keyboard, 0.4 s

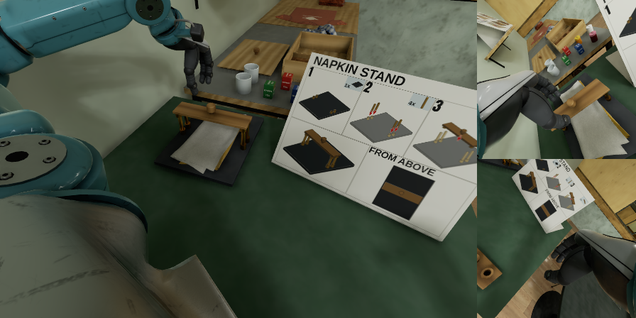R 434 315 -27, 0 100 0, 19 0 98, 30, tips 15 25 124, 21 69 126, 4 70 125. L -92 266 512, 3 100 -3, -33 -2 -94, 45, tips 15 -17 124, 21 -77 126, 4 -77 125. Base. Head 51 46. Camera 482, 0 72 70, 100 0 0

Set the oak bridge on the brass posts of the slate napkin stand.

esc
